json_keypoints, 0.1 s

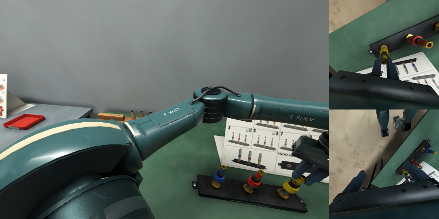R 299 -185 341, 0 0 -100, 0 100 0, 110. L 512 -58 143, 1 0 -100, -9 100 0, 15. Base. Head 50 32. Camera 86 69 489, 55 65 -53, 77 -64 0
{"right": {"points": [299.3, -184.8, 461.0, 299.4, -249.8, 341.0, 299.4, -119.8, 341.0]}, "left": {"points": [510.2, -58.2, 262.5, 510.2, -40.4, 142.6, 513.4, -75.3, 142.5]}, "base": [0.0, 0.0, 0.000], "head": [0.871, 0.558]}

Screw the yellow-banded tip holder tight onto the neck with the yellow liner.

{"right": {"points": [299.9, -185.0, 460.9, 300.0, -250.0, 340.9, 300.0, -120.0, 340.9]}, "left": {"points": [510.8, -59.5, 260.5, 517.9, -46.1, 140.7, 507.2, -71.0, 140.4]}, "base": [0.1, -0.1, 0.000]}
